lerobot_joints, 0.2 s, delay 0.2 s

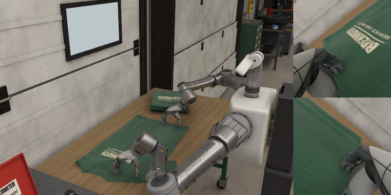R joints 53 73 -57 121 -130 68 -116, 550 -253 819, -1 0 -100, 100 4 -1, 80, tips 11 3 134, 25 99 136, 7 99 136, -11 100 131. L joints 28 76 -47 138 33 -73 74, 528 315 823, 0 0 -100, -100 -3 0, 80, tips 11 -3 134, 25 -99 135, 7 -99 135, -11 -100 132. Torso joints 619. Base. Camera -131 1348 1697, 44 -82 -37, -88 -47 -1
{"right_j1.pos": 53.5, "right_j2.pos": 73.0, "right_j3.pos": -56.9, "right_j4.pos": 120.8, "right_j5.pos": -129.6, "right_j6.pos": 67.8, "right_j7.pos": -116.4, "right_grip.pos": 77, "right_thumb_x.pos": 10.8, "right_thumb_y.pos": 3.1, "right_thumb_z.pos": 133.9, "right_index_x.pos": 25.1, "right_index_y.pos": 98.9, "right_index_z.pos": 135.6, "right_middle_x.pos": 6.8, "right_middle_y.pos": 99.4, "right_middle_z.pos": 135.6, "right_ring_x.pos": -11.4, "right_ring_y.pos": 99.8, "right_ring_z.pos": 131.2, "left_j1.pos": 28.1, "left_j2.pos": 75.7, "left_j3.pos": -46.5, "left_j4.pos": 138.1, "left_j5.pos": 32.6, "left_j6.pos": -72.9, "left_j7.pos": 74.0, "left_grip.pos": 77, "left_thumb_x.pos": 10.8, "left_thumb_y.pos": -3.1, "left_thumb_z.pos": 133.7, "left_index_x.pos": 24.8, "left_index_y.pos": -99.1, "left_index_z.pos": 134.9, "left_middle_x.pos": 6.6, "left_middle_y.pos": -98.8, "left_middle_z.pos": 135.3, "left_ring_x.pos": -11.2, "left_ring_y.pos": -99.9, "left_ring_z.pos": 131.6, "t1.pos": 619.2, "forward.pos": 0.0, "left.pos": 0.0, "turn_left.pos": 0.0}

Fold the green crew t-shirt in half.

{"right_j1.pos": 53.4, "right_j2.pos": 72.9, "right_j3.pos": -56.9, "right_j4.pos": 120.7, "right_j5.pos": -129.7, "right_j6.pos": 67.7, "right_j7.pos": -116.4, "right_grip.pos": 77, "right_thumb_x.pos": 10.9, "right_thumb_y.pos": 2.7, "right_thumb_z.pos": 133.9, "right_index_x.pos": 25.1, "right_index_y.pos": 98.6, "right_index_z.pos": 135.6, "right_middle_x.pos": 6.8, "right_middle_y.pos": 99.6, "right_middle_z.pos": 135.6, "right_ring_x.pos": -11.4, "right_ring_y.pos": 100.0, "right_ring_z.pos": 131.7, "left_j1.pos": 27.9, "left_j2.pos": 75.5, "left_j3.pos": -46.6, "left_j4.pos": 138.0, "left_j5.pos": 32.3, "left_j6.pos": -72.8, "left_j7.pos": 74.0, "left_grip.pos": 77, "left_thumb_x.pos": 10.2, "left_thumb_y.pos": -2.9, "left_thumb_z.pos": 133.6, "left_index_x.pos": 24.8, "left_index_y.pos": -99.6, "left_index_z.pos": 134.9, "left_middle_x.pos": 6.6, "left_middle_y.pos": -98.9, "left_middle_z.pos": 134.9, "left_ring_x.pos": -11.2, "left_ring_y.pos": -99.8, "left_ring_z.pos": 131.6, "t1.pos": 619.2, "forward.pos": 0.0, "left.pos": 0.0, "turn_left.pos": 0.0}
